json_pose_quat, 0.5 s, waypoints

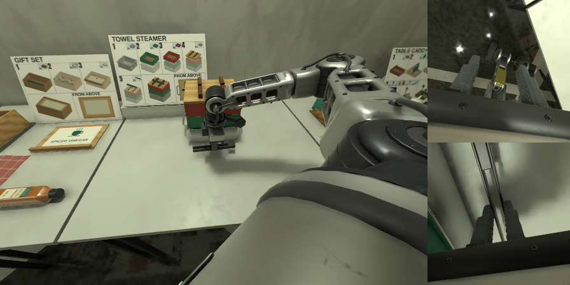R 393 -299 44, 9 -5 -100, -84 53 -10, 17. L 330 265 232, 0 0 -100, 23 -97 0, 55. Base. Head -40 46. Camera 102 -52 455, 53 -45 -72, -64 -77 0
{"right": {"position": [0.393, -0.299, 0.044], "rotation": [0.026, -0.484, 0.874, -0.042], "gripper": 0.017}, "left": {"position": [0.330, 0.265, 0.232], "rotation": [0.002, 0.993, 0.114, 0.000], "gripper": 0.055}, "base": [0.000, 0.000, 0.000], "head": [-0.699, 0.800]}

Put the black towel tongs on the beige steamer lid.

{"right": {"position": [0.388, -0.297, 0.220], "rotation": [0.034, -0.217, 0.975, -0.038], "gripper": 0.011}}
